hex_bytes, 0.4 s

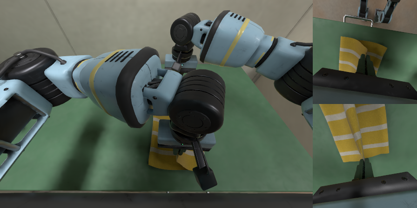R 89 338 385, 1 100 -1, -100 1 9, 3. L 61 338 107, 1 100 -1, -100 1 8, 3. Base. Head 0 51. Camera 1246, 0 78 63, 100 0 0

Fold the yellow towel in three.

800800800800800800F1F800800800800800800FFF80A832800800800
